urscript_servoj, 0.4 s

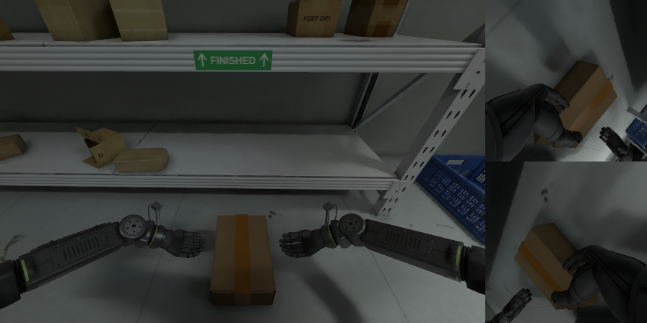R joints 61 58 -94 94 135 -35 80, 474 -132 160, -1 100 -2, 20 -1 -98, 43, tips 13 12 104, 18 67 106, 4 69 106, -10 65 102, -23 64 92. L joints 49 58 -77 95 121 -40 89, 473 131 162, 0 -100 -2, -20 -2 98, 46, tips 13 -9 105, 17 -67 105, 4 -69 106, -11 -65 102, -23 -62 92. Torso joints 33. Base. Head 0 37. Camera 139 0 718, 80 0 -60, 0 -100 0
servoj([1.0642, 1.0046, -1.6466, 1.6344, 2.3480, -0.6196, 1.3903]) # right
rq_move(118) # right
set_thumb([0.013, 0.012, 0.104]) # right
set_index([0.018, 0.067, 0.106]) # right
set_middle([0.004, 0.069, 0.106]) # right
set_ring([-0.010, 0.065, 0.102]) # right
set_little([-0.023, 0.064, 0.092]) # right
servoj([0.8479, 1.0066, -1.3488, 1.6574, 2.1185, -0.6991, 1.5472]) # left
rq_move(110) # left
set_thumb([0.013, -0.009, 0.105]) # left
set_index([0.017, -0.067, 0.105]) # left
set_middle([0.004, -0.069, 0.106]) # left
set_ring([-0.011, -0.065, 0.102]) # left
set_little([-0.023, -0.062, 0.092]) # left
set_torso([0.033])
set_base([0.000, 0.000, 0.0000])
set_head([0.0007, 0.6396])

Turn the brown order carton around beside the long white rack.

servoj([0.7776, 1.0615, -1.4626, 1.7224, 2.3977, -0.3898, 0.9572]) # right
rq_move(162) # right
set_thumb([0.013, 0.018, 0.105]) # right
set_index([0.018, 0.058, 0.106]) # right
set_middle([0.004, 0.060, 0.106]) # right
set_ring([-0.010, 0.057, 0.102]) # right
set_little([-0.023, 0.055, 0.092]) # right
servoj([0.6296, 1.0653, -1.2746, 1.7629, 2.1594, -0.4123, 1.1508]) # left
rq_move(154) # left
set_thumb([0.013, -0.017, 0.105]) # left
set_index([0.017, -0.058, 0.105]) # left
set_middle([0.004, -0.061, 0.106]) # left
set_ring([-0.011, -0.057, 0.102]) # left
set_little([-0.023, -0.054, 0.092]) # left
set_torso([0.031])
set_base([0.000, 0.000, 0.0004])
